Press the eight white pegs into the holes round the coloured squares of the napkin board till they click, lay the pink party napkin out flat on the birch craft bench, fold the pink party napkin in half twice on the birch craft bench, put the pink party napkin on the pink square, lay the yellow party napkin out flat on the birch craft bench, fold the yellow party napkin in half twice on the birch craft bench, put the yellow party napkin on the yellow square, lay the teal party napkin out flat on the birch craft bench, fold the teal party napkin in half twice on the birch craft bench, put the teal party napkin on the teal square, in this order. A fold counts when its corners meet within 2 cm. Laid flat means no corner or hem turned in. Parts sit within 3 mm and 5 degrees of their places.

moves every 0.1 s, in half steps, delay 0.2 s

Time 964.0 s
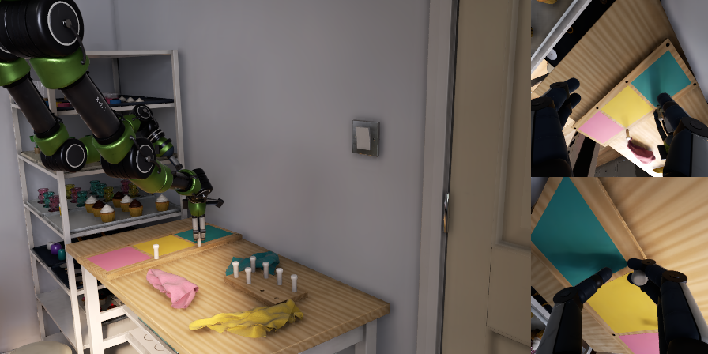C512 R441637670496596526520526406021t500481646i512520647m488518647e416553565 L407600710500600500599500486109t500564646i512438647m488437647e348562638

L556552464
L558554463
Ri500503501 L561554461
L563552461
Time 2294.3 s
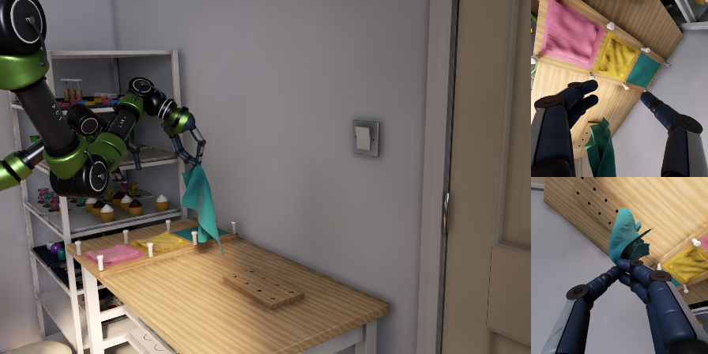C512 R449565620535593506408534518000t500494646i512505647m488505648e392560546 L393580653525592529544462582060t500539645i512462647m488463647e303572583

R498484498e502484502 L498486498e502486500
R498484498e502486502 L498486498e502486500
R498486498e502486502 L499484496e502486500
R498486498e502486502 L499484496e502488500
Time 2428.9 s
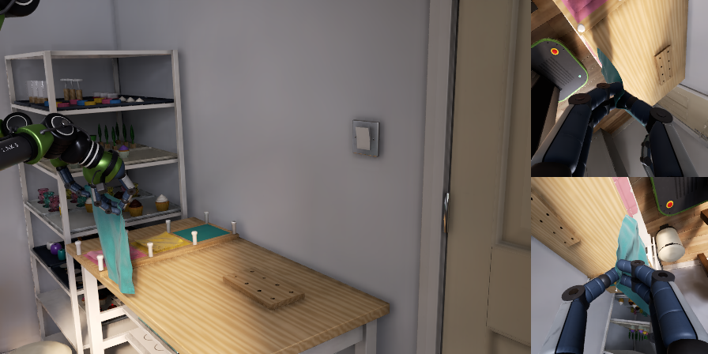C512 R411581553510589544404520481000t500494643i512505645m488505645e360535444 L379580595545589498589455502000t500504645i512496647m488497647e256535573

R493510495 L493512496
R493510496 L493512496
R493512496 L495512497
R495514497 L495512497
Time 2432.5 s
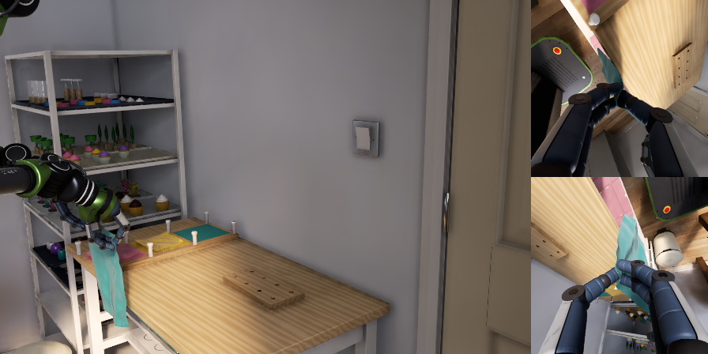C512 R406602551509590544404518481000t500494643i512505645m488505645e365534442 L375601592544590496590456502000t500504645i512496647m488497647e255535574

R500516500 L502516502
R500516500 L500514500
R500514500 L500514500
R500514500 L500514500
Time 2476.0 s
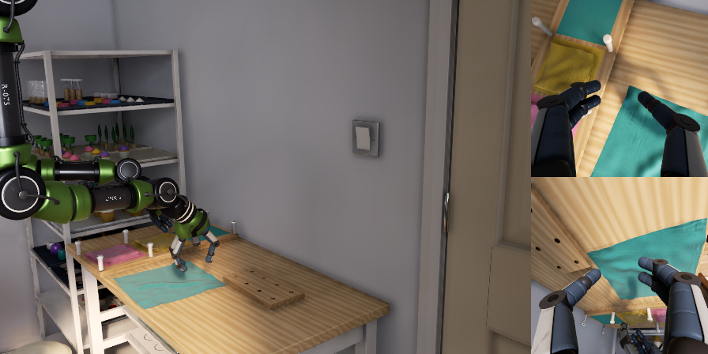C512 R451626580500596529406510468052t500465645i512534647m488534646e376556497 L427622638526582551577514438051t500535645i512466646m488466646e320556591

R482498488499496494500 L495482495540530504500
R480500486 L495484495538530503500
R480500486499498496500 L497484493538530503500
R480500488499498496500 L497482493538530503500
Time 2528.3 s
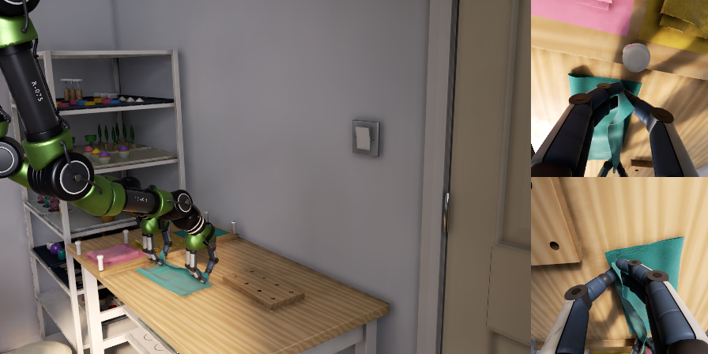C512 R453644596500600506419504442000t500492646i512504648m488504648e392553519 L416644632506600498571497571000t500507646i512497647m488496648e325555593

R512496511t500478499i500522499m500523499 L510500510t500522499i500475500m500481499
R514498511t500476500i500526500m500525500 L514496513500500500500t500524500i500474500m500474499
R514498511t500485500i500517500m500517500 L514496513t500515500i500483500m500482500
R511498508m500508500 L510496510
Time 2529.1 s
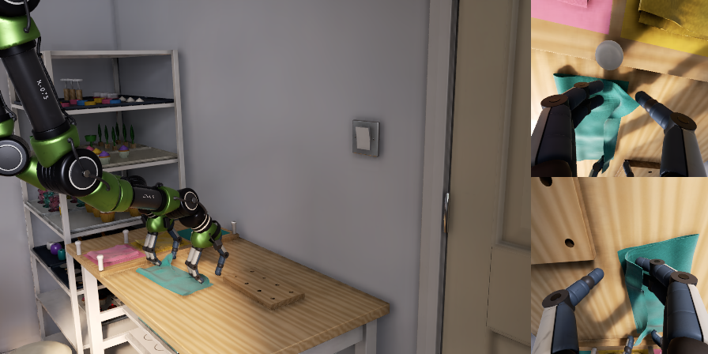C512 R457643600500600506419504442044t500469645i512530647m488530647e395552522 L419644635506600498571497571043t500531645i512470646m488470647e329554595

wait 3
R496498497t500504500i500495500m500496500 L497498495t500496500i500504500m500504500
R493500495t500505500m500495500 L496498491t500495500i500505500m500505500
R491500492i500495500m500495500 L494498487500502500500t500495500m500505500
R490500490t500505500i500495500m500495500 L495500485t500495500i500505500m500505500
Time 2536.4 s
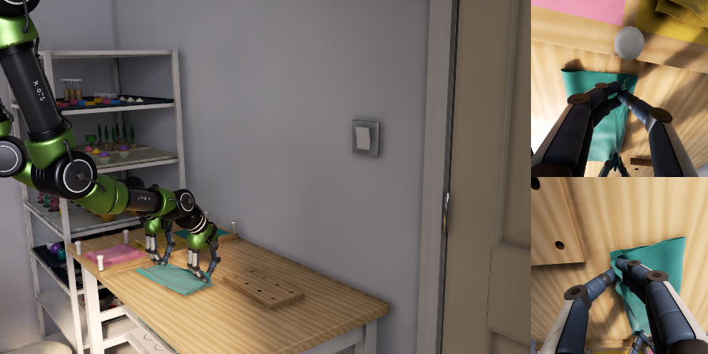C512 R454644597500600506419503441000t500492646i512503648m488503648e393553520 L418644631506600498571497570000t500506647i512494648m488497647e327555594

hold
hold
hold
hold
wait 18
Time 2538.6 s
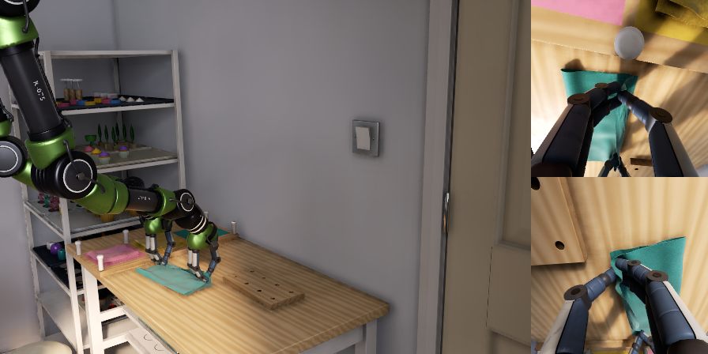C512 R454644597500600506419503441000t500492646i512503648m488503648e393553520 L418644631506600498571497570000t500506647i512494648m488497647e327555594

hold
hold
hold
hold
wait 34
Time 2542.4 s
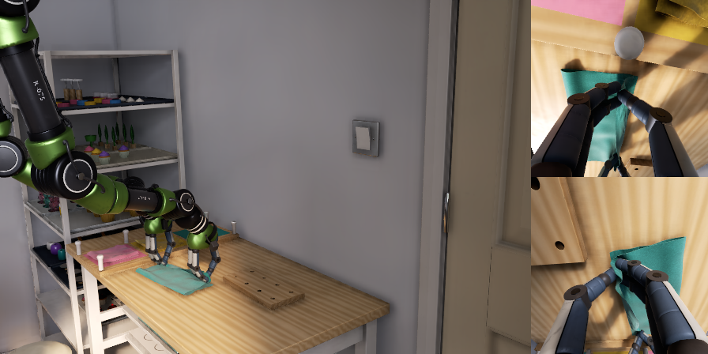C512 R454644597500600506419503441000t500492646i512503648m488503648e393553520 L418644631506600498571497570000t500506647i512494648m488497647e327555594

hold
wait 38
R498496498 L498498500
R497492495 L498494500
R497488493 L498492500
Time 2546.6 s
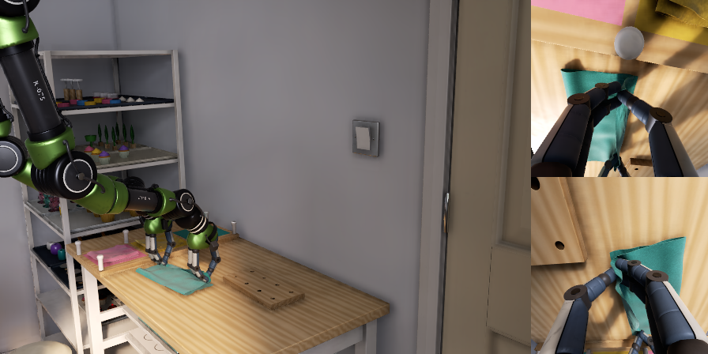C512 R454644597500600506419503441000t500492646i512503648m488503648e393553520 L418644631506600498571497570000t500506647i512494648m488497647e327555594

R497484493 L498488500
R497482493502502500500 L500488500
R495482495 L500488500
R495486495 L500490498
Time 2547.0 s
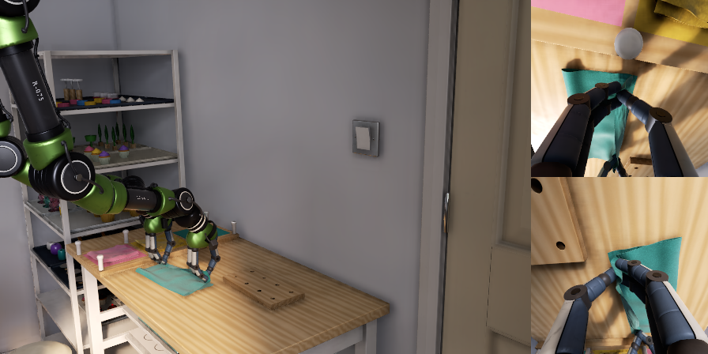C512 R454642597500600506419503441000t500492646i512503648m488503648e392553519 L418643631506600498571497570000t500505647i512494648m488498647e327555594

R495490495 L500492498
L500494498498500500500
R498496498
L498496500
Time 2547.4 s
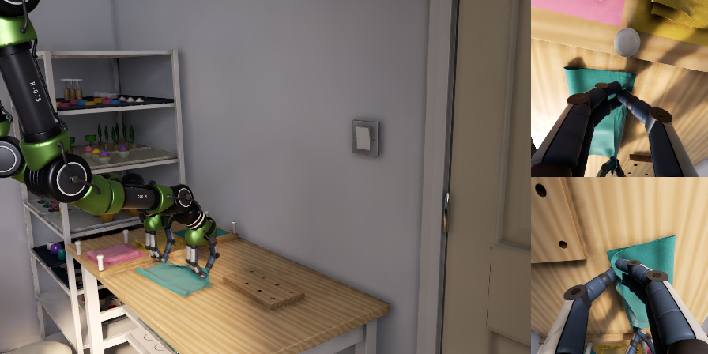C512 R453640596500600507419503442000t500492646i512503648m488503648e391554517 L418641631506600498571497570000t500505647i512494648m488498647e326555593

hold
hold
hold
hold
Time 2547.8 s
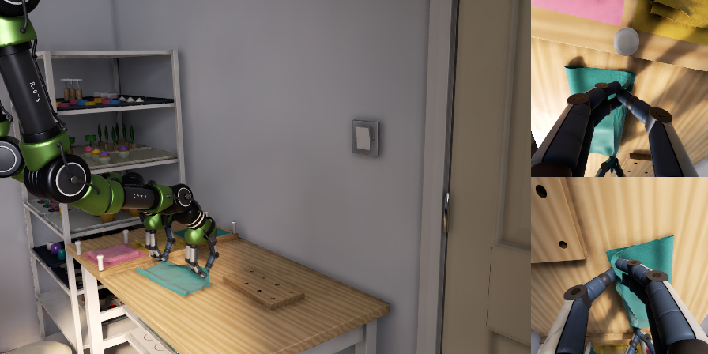C512 R453640596500600506419503442000t500492646i512503648m488503648e391554517 L418641631506600497571498570000t500505646i512494648m488498647e326555593

hold
hold
hold
hold
hold
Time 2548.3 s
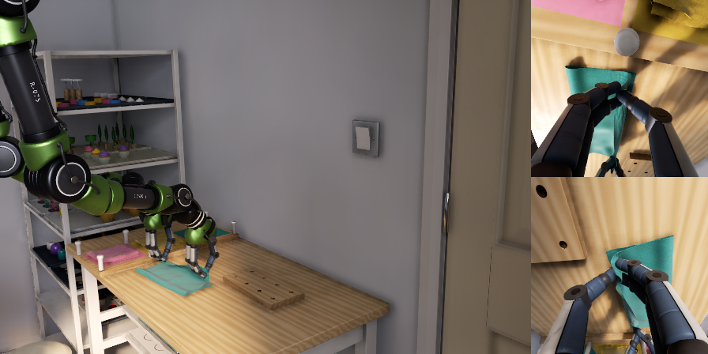C512 R453640596500600506419503442000t500492646i512503648m488503648e391554517 L418641631506600497571498570000t500505646i512494648m488498647e326555593

hold
hold
hold
hold
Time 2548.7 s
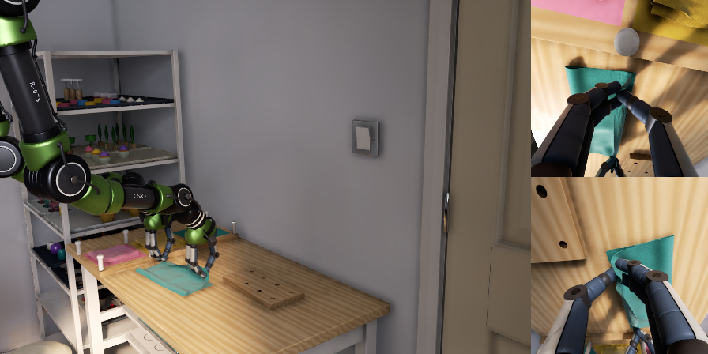C512 R453640596500600506419503442000t500492646i512503648m488503648e391554517 L418641631506600497571498570000t500505646i512494648m488498647e326555593

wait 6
R496492497 L498496498
R495488495 L501494496t500496497i500504497m500500498
R491482492 L503490495502498500500t500511499i500490499m500486500
R490478490 L505490493t500521499i500480499m500479500
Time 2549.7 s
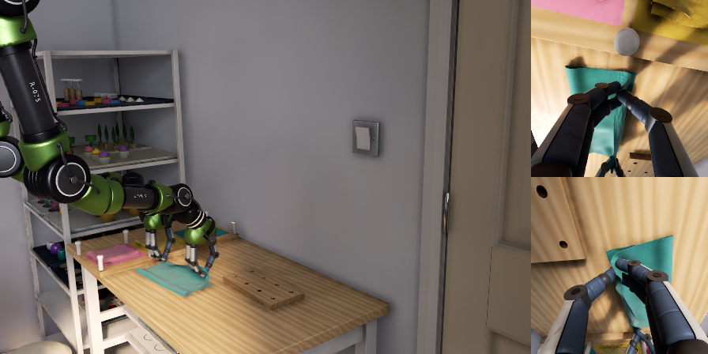C512 R453639596500600506419503442000t500492646i512503648m488503648e391554516 L418641631506600497571498570000t500505646i512494648m488498647e326555593

R488476487 L507488493t500524500i500478499m500481500
R488476487 L507486493t500516500i500485500m500483500
R488476489 L507486493
R488478489 L505486493m500494500
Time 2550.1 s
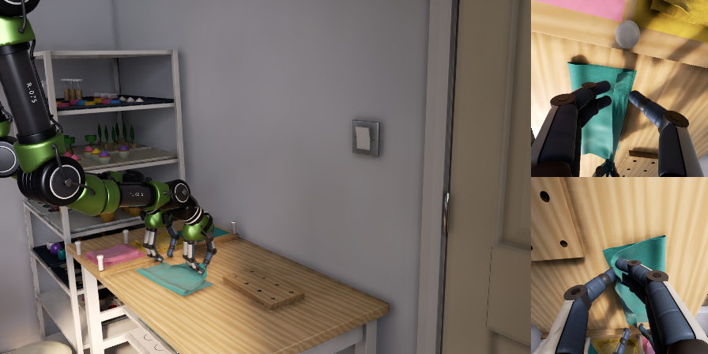C512 R452636594500600506419504442000t500492646i512503648m488503648e389555514 L420639630506600498571498571030t500525646i512476647m488480647e326555593

R490480490 L505488493502500500500i500499500
R493484493
L501494496
hold
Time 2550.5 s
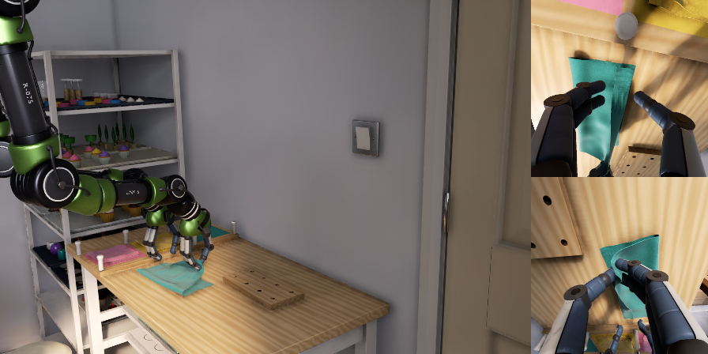C512 R450632593500600507419504442000t500492646i512503648m488503648e387555511 L421637629506600498571497571040t500529646i512472647m488472647e327555593

hold
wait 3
R495494497
R491490494500500502500
R488486489
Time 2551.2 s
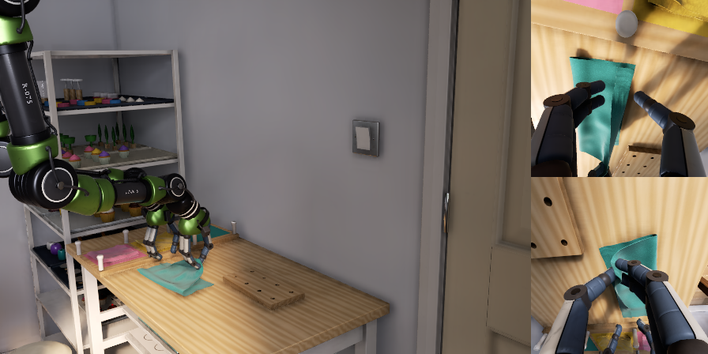C512 R450632592500600506419503442000t500492646i512503648m488503648e386555510 L421637629506600499571497571040t500529646i512472647m488472647e327555593

R486482489497498504500
R484480487
R484480487497500504500
R483482484497500504500
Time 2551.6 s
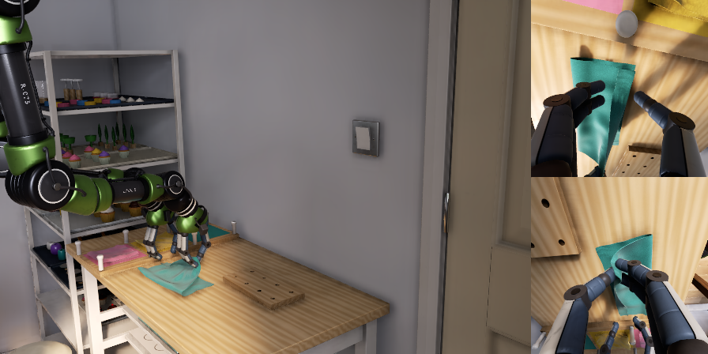C512 R448629591498600506419502441000t500492646i512503648m488503648e385555509 L421637629505600499571497571040t500529646i512472647m488472647e327555593

R483480484497500504500
R483482484497500504500
R483482484497500505500
R483484484495500505500
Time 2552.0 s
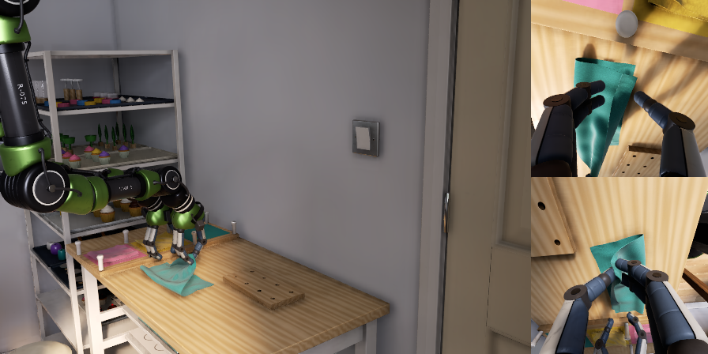C512 R445626588496600504419500441000t500492646i512503648m488503648e384556507 L421637629505600499571497571040t500529646i512472647m488472647e327555593

R483486484495500505500
R484486487
R488490489497500504500
hold
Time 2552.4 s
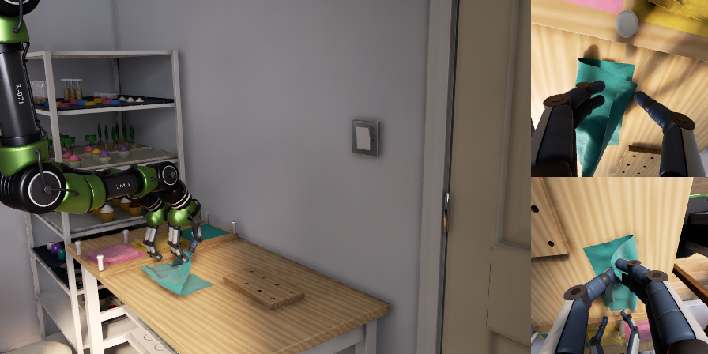C512 R443624586494600502419496442000t500492646i512503648m488503648e382556505 L421637629505600499571497571040t500529646i512472647m488472647e327555593

R495496495
R496498497
hold
hold
hold
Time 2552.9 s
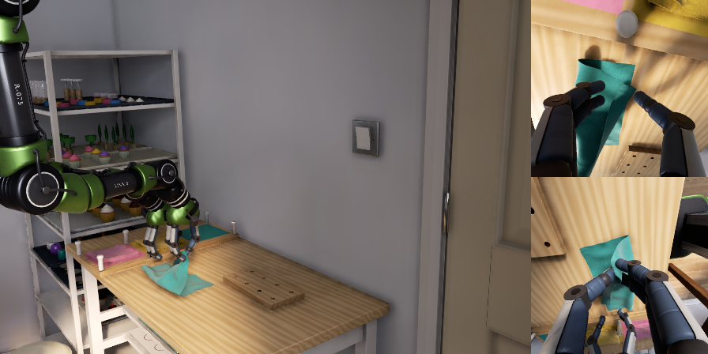C512 R441623585492600501419494442000t500492646i512503648m488503648e382556504 L421637629505600499571497571040t500529646i512472647m488472647e327555593

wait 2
L502498492498502500500t500504500i500496500m500496500
L505494483495504497500t500508500i500492500m500492500
L511490474493508495500
L512488468491510494500
L515488464491510492500
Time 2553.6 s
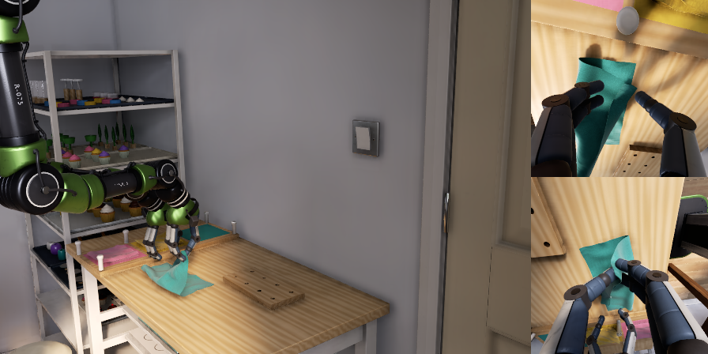C512 R441623585492600501419494442000t500492646i512503648m488503648e382556504 L421637628506600497571498570046t500532646i512469647m488469647e327555593

L515488464489510492500
L516490462489512492500
L515492464487512491500
L515498466487512491500
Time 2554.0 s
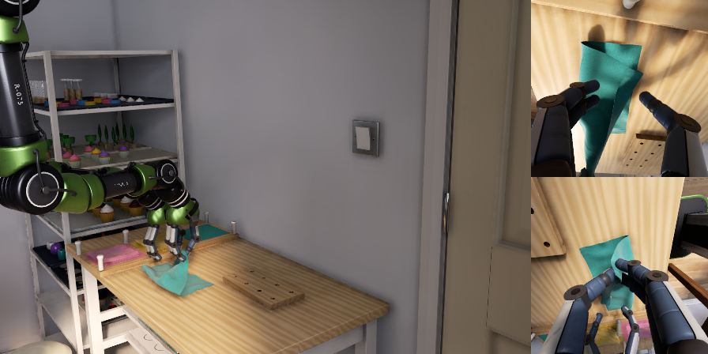C512 R441623585492600501419494442000t500492646i512503648m488503648e382556504 L424635622510599492575498566055t500537645i512464647m488465646e326555592

L512506470487512491500
L509514475487514491500
L507520483487512491500
L506526489491510492500
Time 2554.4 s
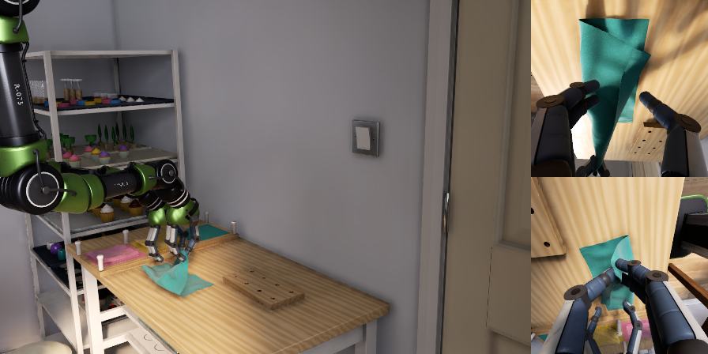C512 R441623585492600501419494442000t500492646i512503648m488503648e382556504 L427634617513598484579499561055t500537645i512464647m488464646e326555592

L505530493
L503530495498502498500
L501526496
L500516498
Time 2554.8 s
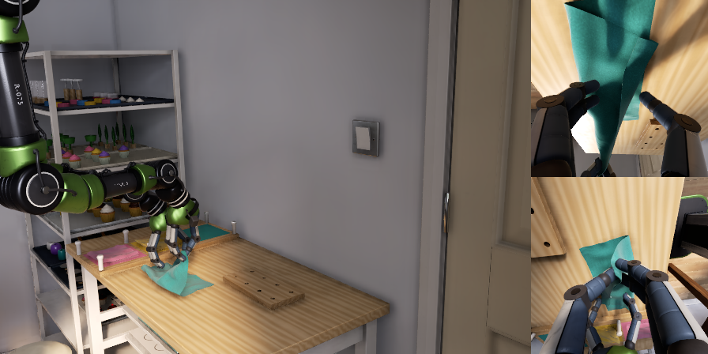C512 R441623585492600501419494442000t500492646i512503648m488503648e382556504 L428639614516596478583499556055t500537645i512464647m488464646e327555593

hold
L498502500
L498500500
hold
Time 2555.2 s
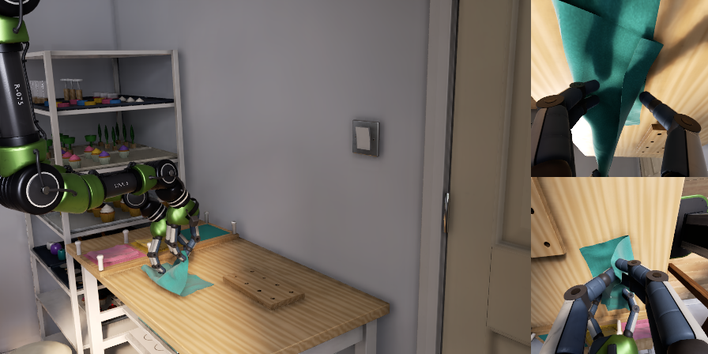C512 R441623585492600501419494442000t500492646i512503648m488503648e382556504 L429642614516596478583499556055t500537645i512464647m488464646e329555594

hold
L502498502
L505500505
L509500508
L513502509
L513500509
